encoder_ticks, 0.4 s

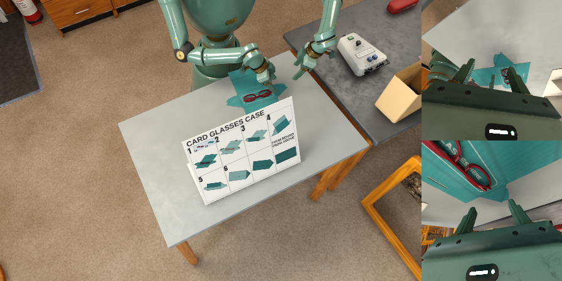R joints 34 8 -48 94 54 -86 13, 477 38 56, 30 45 -84, -87 49 -5, 70. L joints 62 33 -66 82 115 -104 -53, 481 145 89, -22 -30 -93, 79 -62 2, 72. Torso joints 324. Base. Camera 1178 -553 1201, -45 17 -88, 45 89 -6
2430,2141,1506,3115,2663,1064,2201,70,2756,2421,1295,2984,3356,870,1441,72,324,0,0,2048

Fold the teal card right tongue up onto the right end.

2501,2133,1486,3074,2789,873,2221,70,2755,2421,1295,2984,3356,870,1441,72,324,0,0,2048
